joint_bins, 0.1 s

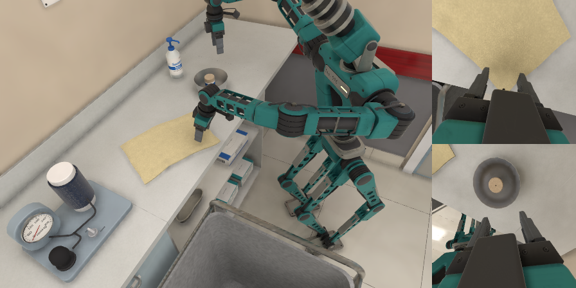R joints -19 121 27 90 119 -95 14, 408 -431 1110, 0 0 -100, 0 -100 0, 66. L joints 99 -8 -104 47 -78 70 -163, 578 -99 955, 21 -17 -96, -62 -79 0, 64. Torso joints 166. Camera 660 711 1772, -11 -66 -74, -96 26 -9

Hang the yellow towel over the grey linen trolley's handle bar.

128 128 128 128 128 128 128 179 128 128 128 128 128 128 128 191 128
